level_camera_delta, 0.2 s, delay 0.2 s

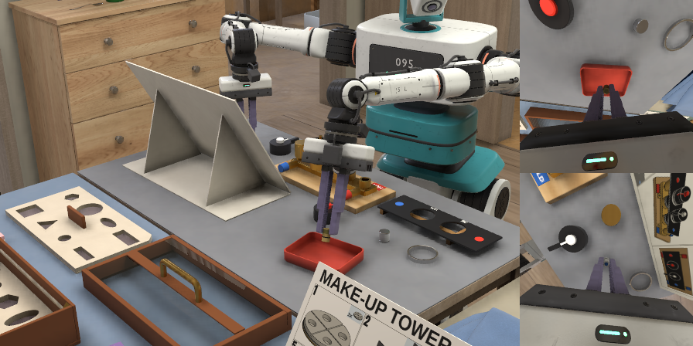R -57 763 1921, 0 100 0, -99 0 -16, 14. L 107 725 1347, -17 92 -35, 90 0 -43, 14. Base. Camera 791, -1 41 91, 100 3 0

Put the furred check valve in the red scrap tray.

R500500500500500500496 L497511498500500500495
